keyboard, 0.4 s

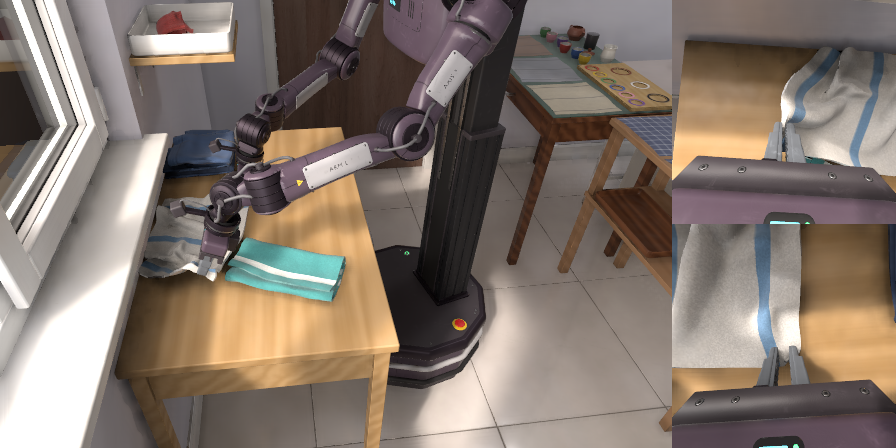R -247 799 1076, -24 97 -3, -11 1 99, 13. L -277 746 761, -40 91 -3, -8 -1 100, 4. Base. Camera 1577, 0 64 77, 100 0 0

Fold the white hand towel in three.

R> d1 r1 s3 x7 L> x4
